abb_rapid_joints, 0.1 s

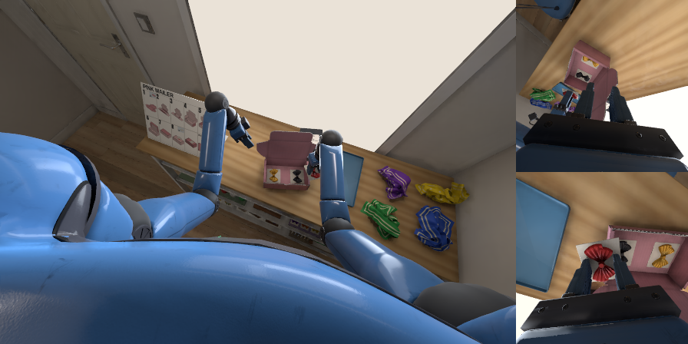R joints -10 21 82 0 -102 -17, 554 -136 114, 0 -1 -100, -44 90 -1, 41. L joints 5 19 104 27 -115 -52, 546 168 242, 12 -40 -91, 87 49 -9, 30. Torso joints 807. Camera 93 16 874, 45 11 -88, 24 -97 0
T_ROB_R: MoveAbsJ [-9.6,20.5,82.0,-0.3,-102.4,-16.6], vmax, fine, tool0;
T_ROB_R: g_MoveTo 40.5;
T_ROB_L: MoveAbsJ [5.3,19.3,104.2,26.8,-115.4,-51.5], vmax, fine, tool0;
T_ROB_L: g_MoveTo 30.0;
Set_torso [807.0];

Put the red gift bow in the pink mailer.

T_ROB_R: MoveAbsJ [-13.5,21.3,80.1,-0.3,-101.3,-8.7], vmax, fine, tool0;
T_ROB_R: g_MoveTo 37.8;
